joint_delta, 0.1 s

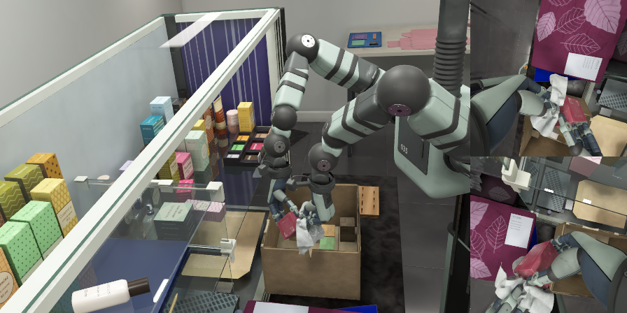R joints 128 19 40 109 30 -22 60, 448 -46 342, -28 71 -64, 41 -52 -75, 68, tips 14 -1 106, 17 82 106, 3 79 105, -11 79 102. L joints 137 6 47 119 32 -21 147, 420 7 368, 43 -57 -71, 45 -54 71, 0, tips 10 -36 104, 18 -41 105, 3 -42 107, -10 -38 102. Torso joints 824. Base. Camera 702 966 1093, -11 -88 -46, -98 19 -11

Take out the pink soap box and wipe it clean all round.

R500501500500500500500485t501530499i500486502m500489499r500495500 L491493499493499505500500t506472485i497518491m502513492r500500500 B500500500
